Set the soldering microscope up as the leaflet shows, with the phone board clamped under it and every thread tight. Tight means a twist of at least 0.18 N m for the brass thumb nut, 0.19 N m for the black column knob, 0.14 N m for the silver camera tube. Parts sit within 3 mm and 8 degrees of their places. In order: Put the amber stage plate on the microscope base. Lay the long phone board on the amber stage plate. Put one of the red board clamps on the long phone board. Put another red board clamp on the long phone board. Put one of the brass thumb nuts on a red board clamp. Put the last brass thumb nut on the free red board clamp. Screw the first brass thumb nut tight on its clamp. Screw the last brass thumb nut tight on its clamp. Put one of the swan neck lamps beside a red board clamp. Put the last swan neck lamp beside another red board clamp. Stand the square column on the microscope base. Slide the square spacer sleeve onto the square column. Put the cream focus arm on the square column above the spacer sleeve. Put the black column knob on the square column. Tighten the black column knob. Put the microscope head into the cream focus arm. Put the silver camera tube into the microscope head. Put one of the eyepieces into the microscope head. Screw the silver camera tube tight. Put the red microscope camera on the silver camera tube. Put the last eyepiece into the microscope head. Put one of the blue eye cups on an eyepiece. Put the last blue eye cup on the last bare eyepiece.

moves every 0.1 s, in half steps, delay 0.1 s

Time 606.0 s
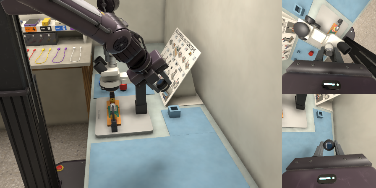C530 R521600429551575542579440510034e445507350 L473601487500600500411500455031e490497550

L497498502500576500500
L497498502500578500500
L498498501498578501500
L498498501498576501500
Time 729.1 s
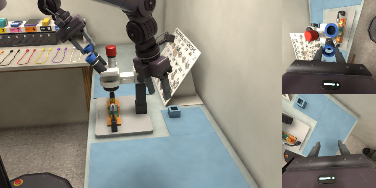C530 R517604421526597503566485426059e450509370 L451592492556582506418557492039e428503553

hold
hold
hold
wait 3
L496498501
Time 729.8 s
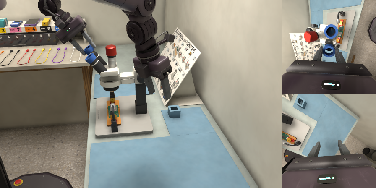C530 R517604421525597503566485426059e450509370 L451593492556582506418557492039e428503553

hold
L496500501
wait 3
L499500498501502497500
L499500496
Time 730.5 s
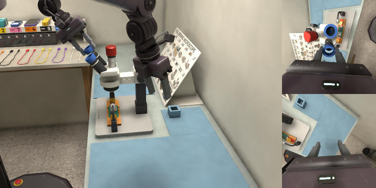C530 R517604421525597503566485426059e450509370 L451593492557582506418557492039e428503553

L501502497
L502504496
L501504497
L501504497
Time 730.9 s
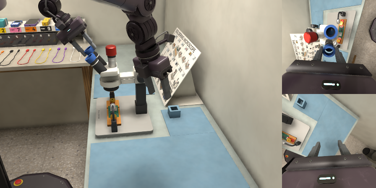C530 R517604421525597503566485426059e450509370 L452594492557582506419558492039e429504553

hold
L498500501
L498500501
L500502500
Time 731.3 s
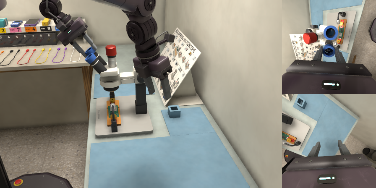C530 R517604421525597503566485426059e450509370 L453595492557582506419558493039e428504553

hold
L499500498
L499500498
L499502498
L501502497
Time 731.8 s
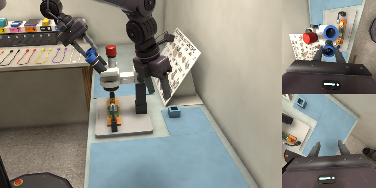C530 R517604421526597503566485426059e450509370 L453595492557582506419558492039e428504553

L501502497
L502504499
hold
L499498498
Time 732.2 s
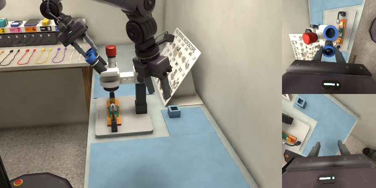C530 R517604421525597503566485426059e450509370 L453596492557582506419558493039e428505553

hold
hold
hold
hold
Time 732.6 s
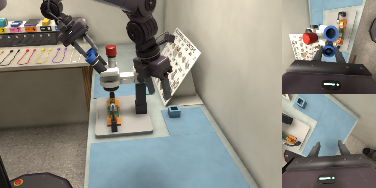C530 R517604421526597503566485426059e450509370 L453595491557582506419558492039e428505553

hold
hold
L497498502
L497498502498500501500
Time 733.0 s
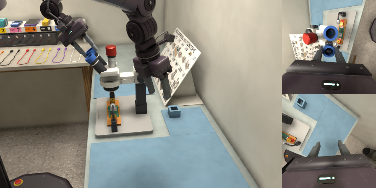C530 R517604421525597503566485426059e450509370 L453595492557582505418557492039e428505553

hold
L496500501
hold
L497500499
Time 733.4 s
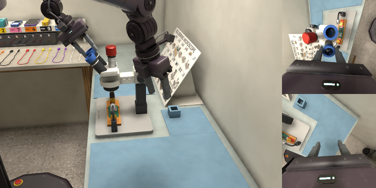C530 R517604421525597503566485426059e450509370 L453595492557582505418557492039e427504555

L500500500
L500502500
L500502500
L500502500
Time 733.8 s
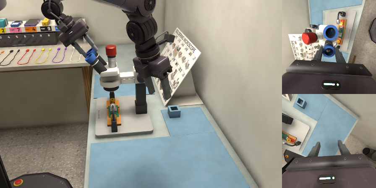C530 R517604421525597503566485426059e450509370 L453596492557582505418557492039e427505555

L500502500
L500502500
hold
L501504502501498502500
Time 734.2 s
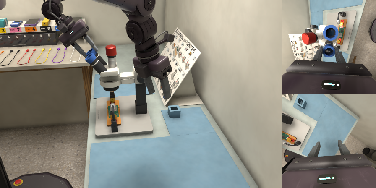C530 R517604421526597503566485426059e450509370 L453596492557582505418557492039e427505555

hold
L497498499500500500500
hold
L498500501
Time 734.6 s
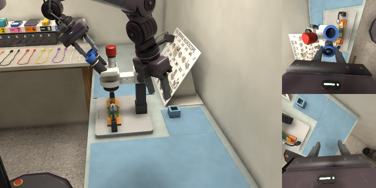C530 R517604421525597503566485426059e450509370 L453596492557582505418557492039e427505555

hold
hold
hold
L498500501501500502514
hold
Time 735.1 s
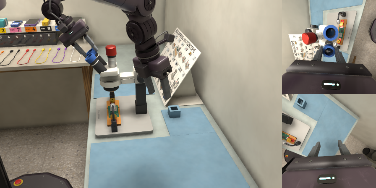C530 R517604421526597503566485426059e450509370 L453596492557582505418557492039e427505555

hold
L497500499500498500500
hold
hold
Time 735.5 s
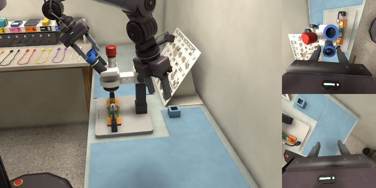C530 R517604421525597503566485426059e450509370 L454596492557582505418557492053e427505554

hold
L497498499
L494494499500500500507
L490488499
L483478499
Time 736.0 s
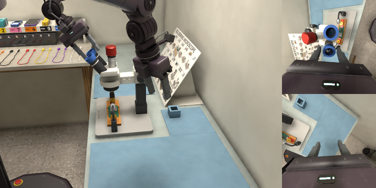C530 R517604421525597503566485426059e450509370 L453595492557582505418557492053e427504554

L477468498e506480491
L476466507498502501513
L476470526497502507500
L481478551494500513500e418462586
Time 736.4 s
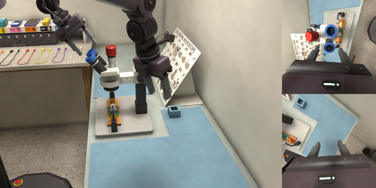C530 R517604421525597503566485426059e450509370 L448589494555584504417555492066e424499558

Re503506505 L492486570489500519500
L496494580487502523504e350488603
L499496580484502523500
L506496578482502519500
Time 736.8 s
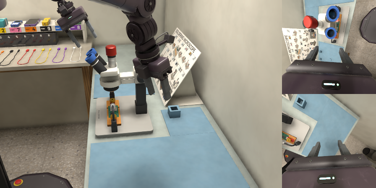C530 R517604422526597503566485427059e450509370 L448587511541591495409540488070e394496580

L512508579479500519500
L517514580475500517500
L520518580474500515500
L518516574476500514500
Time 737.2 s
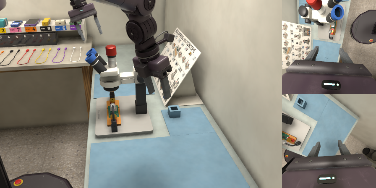C530 R517604421526597503566485426059e450509370 L451589527530593480405526483070e373501585

L515512562479500512500
L510510547485500510500
L506506530490500507500
L504502517495500503500
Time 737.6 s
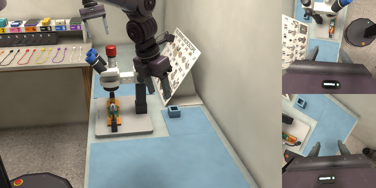C530 R517604422525597503566485426059e450509370 L454592541521592466403515480070e372501585

L500500507
hold
hold
hold
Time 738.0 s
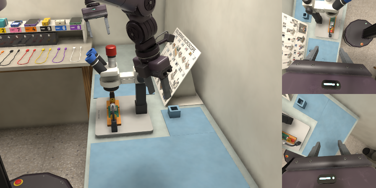C530 R517604422526597503566485426059e450509370 L455592542521591465403514479070e372501585

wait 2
L498498497
L499498496
L499498496
hold
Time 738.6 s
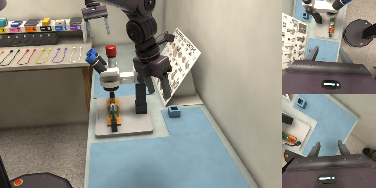C530 R517604422526597503566485426059e450509370 L455592542521591465403514480070e373501585

hold
hold
hold
hold
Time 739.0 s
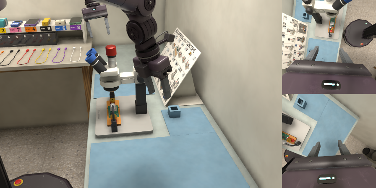C530 R517604422526597503566485426059e450509370 L455592542521591465403514480070e373501585

hold
hold
hold
hold
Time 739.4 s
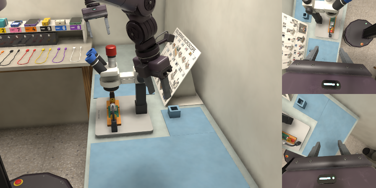C530 R517604422525597503566485426059e450509370 L455592542521591465403514480070e373501585

done
